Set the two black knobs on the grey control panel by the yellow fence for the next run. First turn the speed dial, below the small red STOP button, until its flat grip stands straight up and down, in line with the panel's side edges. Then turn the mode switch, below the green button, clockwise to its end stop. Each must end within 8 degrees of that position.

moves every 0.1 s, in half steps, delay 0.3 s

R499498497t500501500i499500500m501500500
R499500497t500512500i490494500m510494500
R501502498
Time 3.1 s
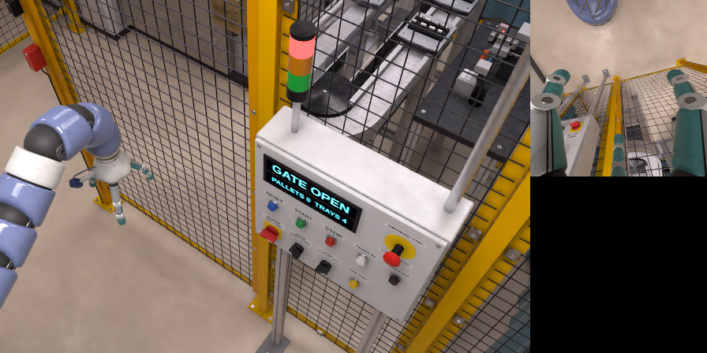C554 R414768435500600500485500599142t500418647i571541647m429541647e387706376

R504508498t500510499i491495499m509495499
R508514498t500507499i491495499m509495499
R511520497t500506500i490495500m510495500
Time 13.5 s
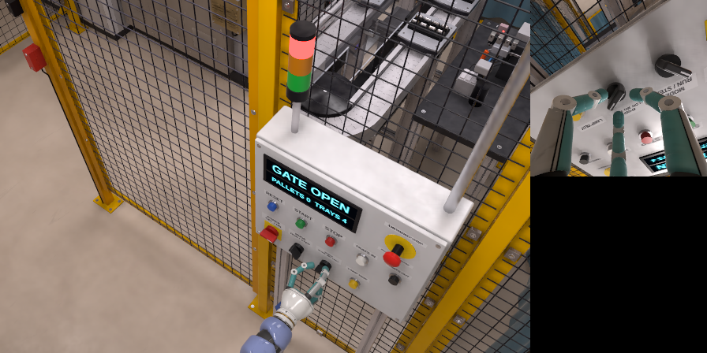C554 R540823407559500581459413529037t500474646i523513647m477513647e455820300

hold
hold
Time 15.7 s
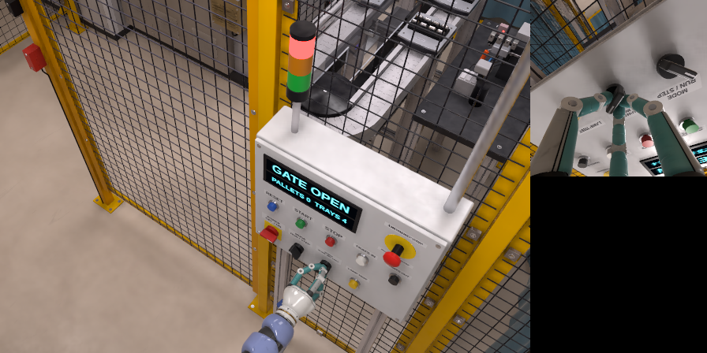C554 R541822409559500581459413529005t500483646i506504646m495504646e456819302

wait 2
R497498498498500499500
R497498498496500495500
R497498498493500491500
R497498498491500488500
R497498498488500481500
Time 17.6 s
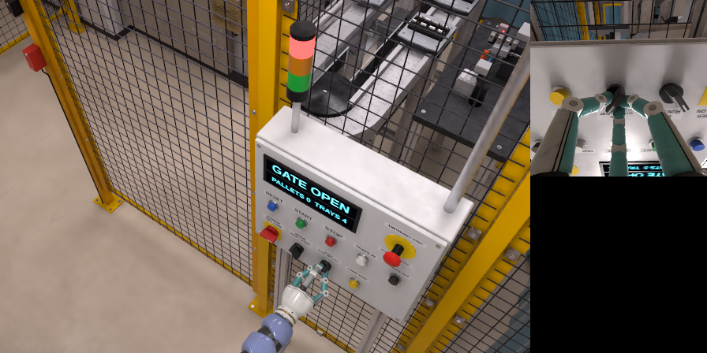C554 R541823409559500581428454552005t500483646i505505646m495504646e455821302

R498498499476500465500
R499498497477500468500
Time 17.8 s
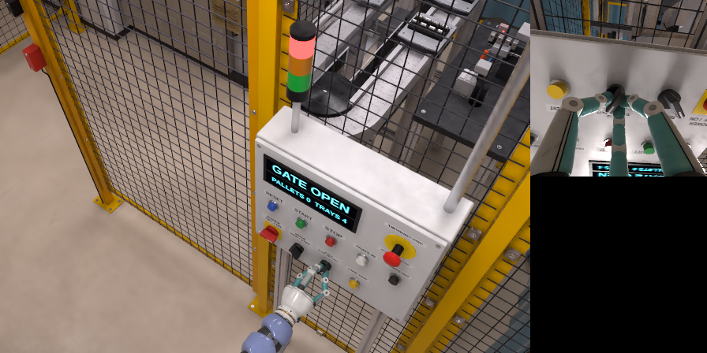C554 R540823409559500581424465555005t500483646i505505646m495504646e455821302

R499498497480500472500
R499498497482500475500
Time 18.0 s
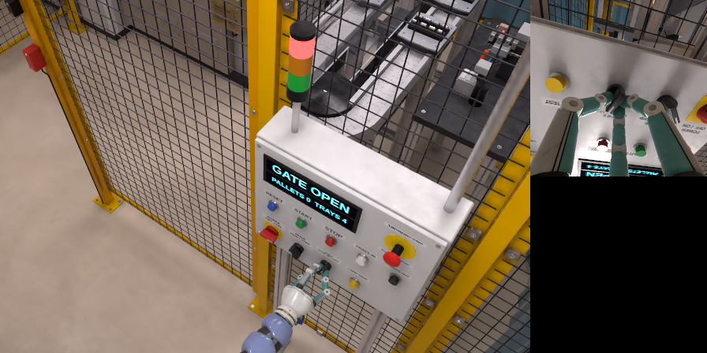C554 R540823409559500581421477557005t500483646i505505646m495504646e455821302

R499498497485500477500
R499498497489500484500
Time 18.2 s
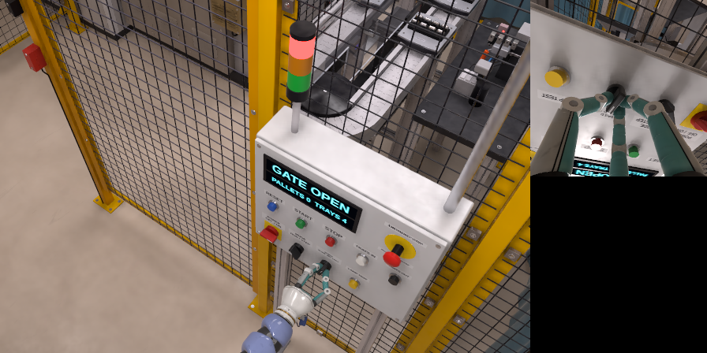C554 R540823409559500581420484558005t500483646i505505646m495504646e455821302

R499498497493502489500
R499498497495502492500
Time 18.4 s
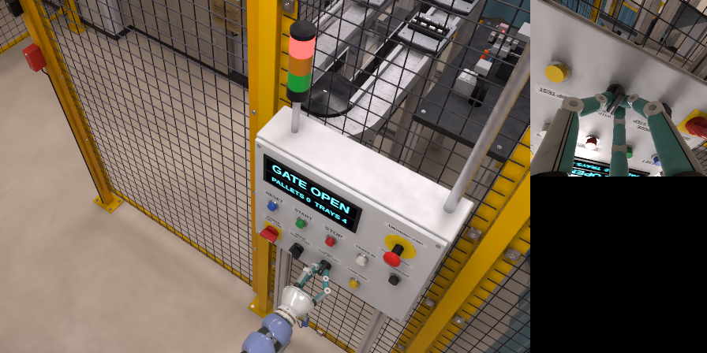C554 R540824409559500581419494559005t500483646i506505646m495505646e455822302

hold
hold
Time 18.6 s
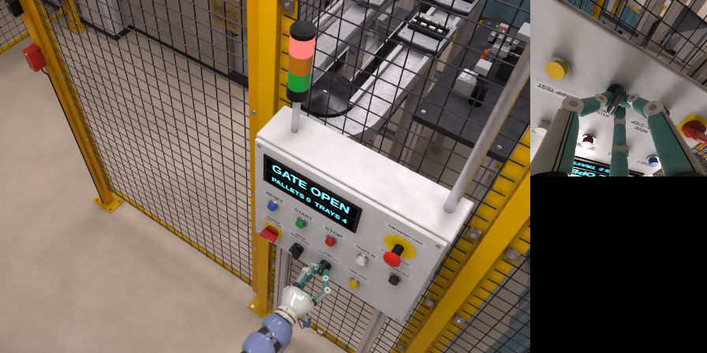C554 R540824409559500581419497559005t500483646i506505646m495505646e455822303

hold
hold
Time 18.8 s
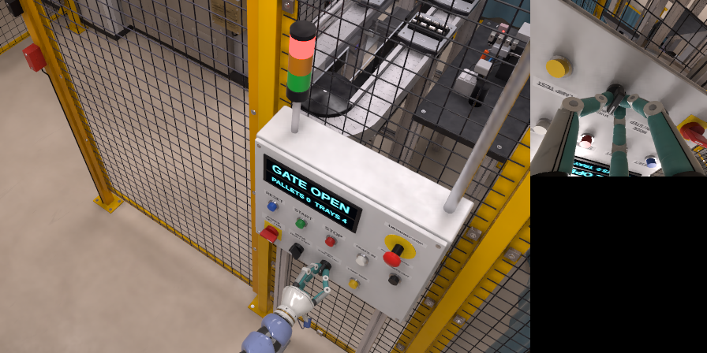C554 R540824409559500581419499559005t500483646i506505646m495505646e454822303

Rt500508496i489493493m511493493
Rt500499500i499500500m501500500
Rt500498500i502501500m498501500
Rt500496500i503501500m496501500
Rt500489500i513506499m486506499
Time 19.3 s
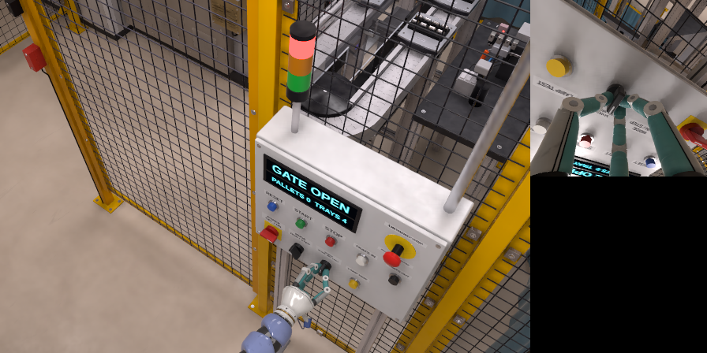C554 R540824409559500581419500559006t500483646i506505646m495505646e454822303

Rt500488500i519508499m480509499
Rt500494501i520508499m480509499
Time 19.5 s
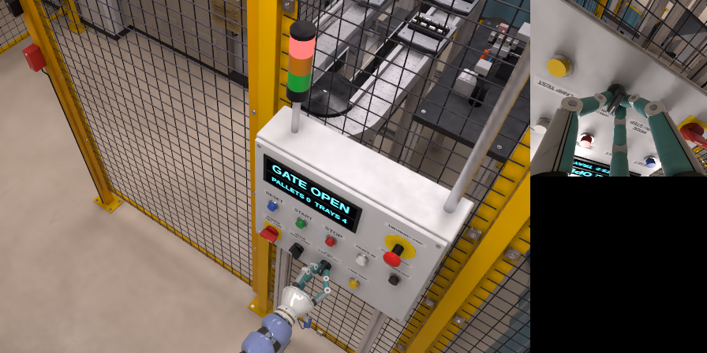C554 R540824409559500581419500559009t500482646i507507647m494507647e454822303

Ri509504500m491504500
Ri501501501m499500501
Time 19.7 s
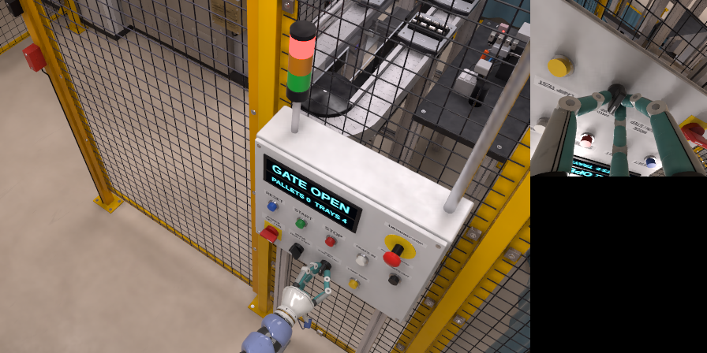C554 R541824409559500580420500559016t500478646i510508646m490508646e454822303

Rt500501500i498499501
hold
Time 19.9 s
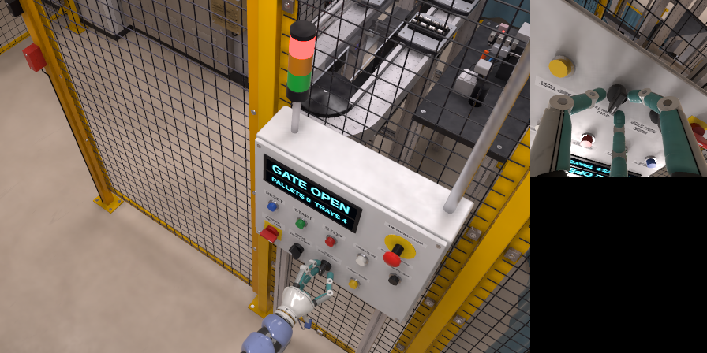C554 R541824409559500580420500559043t500471647i525514646m475515646e454822303

hold
hold
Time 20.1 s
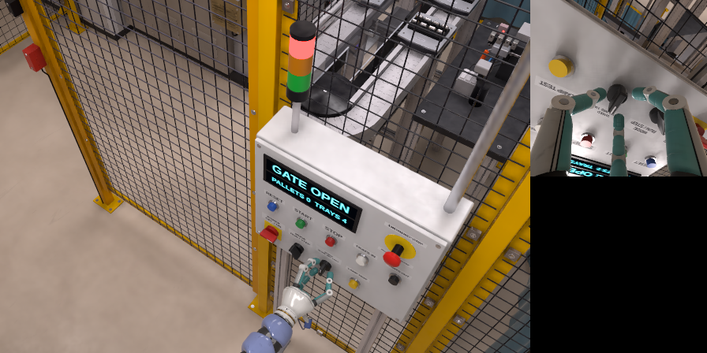C554 R541824409559500580420500559042t500471647i526515646m474515646e454822303

hold
R492500493
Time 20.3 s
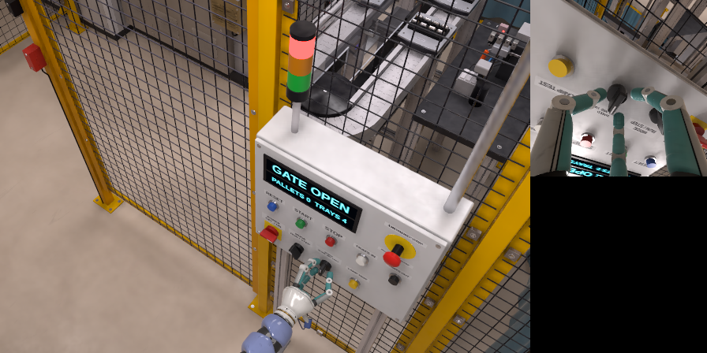C554 R541824409559500580420500559040t500472647i525514647m476514647e454822303

R489502487
R485502482
R485500482
R482498483
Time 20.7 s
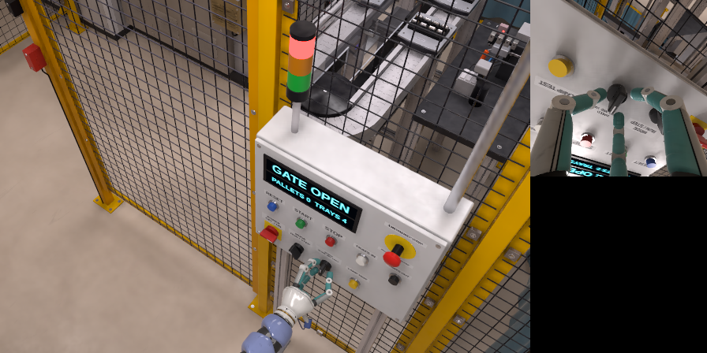C554 R540824409559500580420500559040t500472647i525514647m476514647e454822302

R480498483499498497500
R476498481496498495500
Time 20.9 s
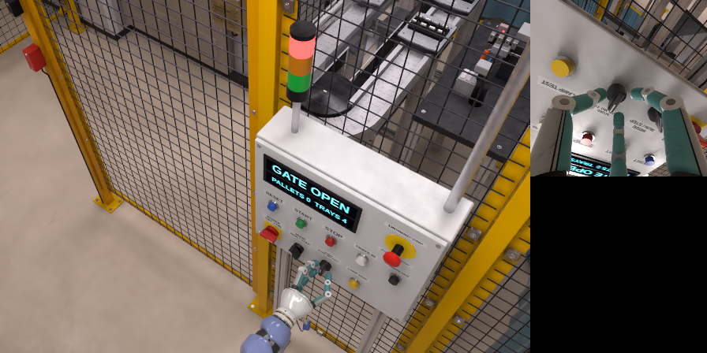C554 R540824407559500580420500559040t500472647i525514647m476514647e454823300

R473498482495500492500
R470498487494500490500
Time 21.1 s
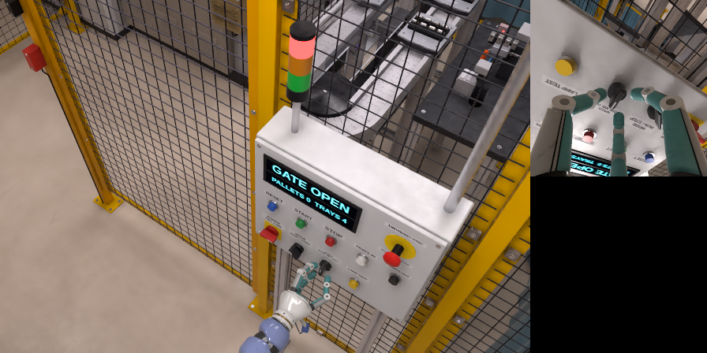C554 R539824406559500580420500559040t500472647i525514647m476514647e454823299

R471496490494500487500
R468500495489500484500
